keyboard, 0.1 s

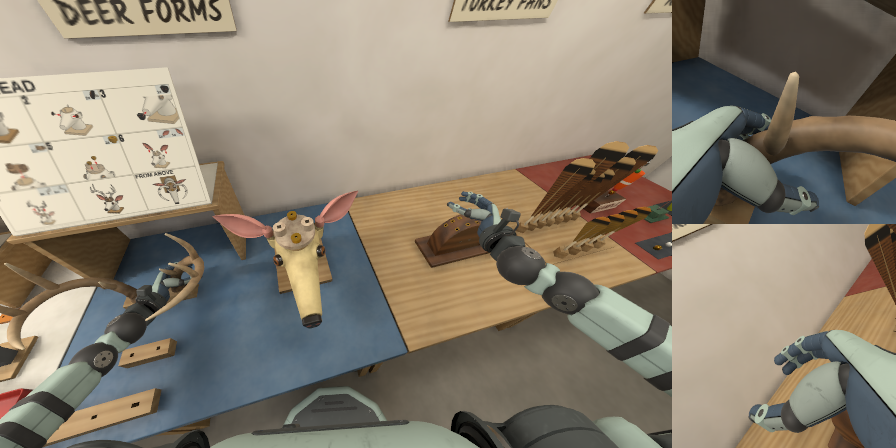R 307 380 415, -61 14 78, 79 10 61, 46, tips 13 10 105, 20 69 106, 5 68 106, -8 34 56. L -434 596 348, 65 32 69, 75 -12 -65, 56, tips 8 -3 104, 17 -69 105, 3 -74 105, -11 -72 102. Base. Head -3 48. Camera 670, 0 75 67, 100 0 0

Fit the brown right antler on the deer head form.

L> a1 f3 s1 j1 z4
